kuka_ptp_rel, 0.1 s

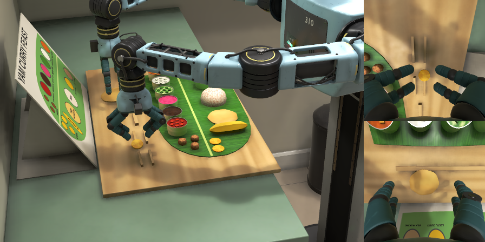R joints 98 47 -98 78 96 -89 -51, 557 -293 70, 0 0 -100, 17 99 0, 112, tips 19 -66 131, 19 66 131, -19 66 131, -19 -66 131. L joints 89 -3 -85 43 81 -95 -144, 581 12 51, 2 9 -100, 98 -17 0, 33, tips 18 25 109, 19 -24 109, -19 -25 109, -19 24 109. Torso joints 659. Base. Camera 911 1238 843, -29 -81 -51, -93 36 -3

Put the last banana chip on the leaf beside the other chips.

R: PTP_REL {A1 -1.00, A2 0.01, A3 -0.15, A4 0.02, A5 -0.47, A6 1.02, A7 0.02}
L: PTP_REL {A1 -0.81, A2 -0.77, A3 -0.08, A4 -1.76, A5 -0.17, A6 0.60, A7 -0.97}
L: GRIP(33.5)
